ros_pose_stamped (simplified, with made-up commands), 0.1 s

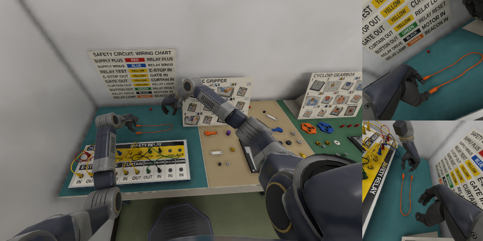R 609 -49 153, 0 0 -100, 53 85 0, 25, tips 15 27 125, 24 67 126, 7 66 126, -10 41 66, -21 39 59. L 605 172 70, -2 -12 -99, -99 10 1, 12, tips 15 -28 124, 15 -66 126, 7 -44 74, -10 -40 66, -22 -39 60. Base. Head -11 52. Camera 109 -15 708, 61 -12 -78, -19 -98 0
right_pose: {position: {x: 0.6088, y: -0.0494, z: 0.1527}, orientation: {x: 0.277, y: 0.961, z: -0.001, w: 0.001}}
right_gripper: {position: 0.0247}
right_thumb: {thumb_x: 0.0153, thumb_y: 0.0268, thumb_z: 0.1246}
right_index: {index_x: 0.0239, index_y: 0.0665, index_z: 0.1257}
right_middle: {middle_x: 0.0068, middle_y: 0.0665, middle_z: 0.1257}
right_ring: {ring_x: -0.0099, ring_y: 0.0406, ring_z: 0.0659}
right_little: {little_x: -0.0215, little_y: 0.0394, little_z: 0.0593}
left_pose: {position: {x: 0.6049, y: 0.1722, z: 0.0703}, orientation: {x: 0.669, y: -0.741, z: 0.037, w: 0.047}}
left_gripper: {position: 0.0115}
left_thumb: {thumb_x: 0.0151, thumb_y: -0.0281, thumb_z: 0.1239}
left_index: {index_x: 0.0153, index_y: -0.0657, index_z: 0.1257}
left_middle: {middle_x: 0.0066, middle_y: -0.0436, middle_z: 0.0745}
left_ring: {ring_x: -0.0099, ring_y: -0.0401, ring_z: 0.0663}
left_little: {little_x: -0.0217, little_y: -0.0389, little_z: 0.0601}
base: {forward: 0.0000, left: 0.0000, turn_left: 0.000}
head: {pan: -0.192, tilt: 0.899}

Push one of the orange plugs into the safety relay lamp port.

right_pose: {position: {x: 0.6087, y: -0.0493, z: 0.1527}, orientation: {x: 0.277, y: 0.961, z: -0.001, w: 0.001}}
right_gripper: {position: 0.0245}
right_thumb: {thumb_x: 0.0153, thumb_y: 0.0268, thumb_z: 0.1247}
right_index: {index_x: 0.0239, index_y: 0.0666, index_z: 0.1254}
right_middle: {middle_x: 0.0068, middle_y: 0.0664, middle_z: 0.1258}
right_ring: {ring_x: -0.0100, ring_y: 0.0406, ring_z: 0.0652}
right_little: {little_x: -0.0213, little_y: 0.0395, little_z: 0.0592}
left_pose: {position: {x: 0.6054, y: 0.1720, z: 0.0443}, orientation: {x: 0.670, y: -0.740, z: 0.039, w: 0.045}}
left_gripper: {position: 0.0111}
left_thumb: {thumb_x: 0.0148, thumb_y: -0.0278, thumb_z: 0.1239}
left_index: {index_x: 0.0146, index_y: -0.0654, index_z: 0.1249}
left_middle: {middle_x: 0.0064, middle_y: -0.0432, middle_z: 0.0745}
left_little: {little_x: -0.0215, little_y: -0.0389, little_z: 0.0602}
base: {forward: 0.0000, left: -0.0002, turn_left: 0.000}
head: {pan: -0.190, tilt: 0.898}
